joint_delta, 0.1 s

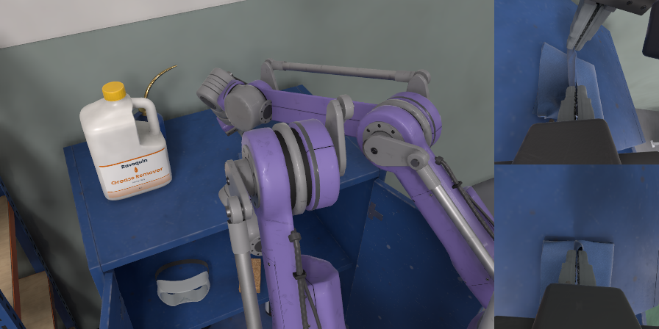R joints -22 47 102 -30 83 27, 661 -28 959, 24 -42 -88, -9 -91 41, 2. L joints -9 24 145 44 34 1, 564 -16 959, 72 -52 -46, -6 -71 70, 2. Torso joints 330. Camera -190 335 1680, 70 -29 -65, -40 -92 -3

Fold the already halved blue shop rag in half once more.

R498504503500502502501 L506505508506504493498
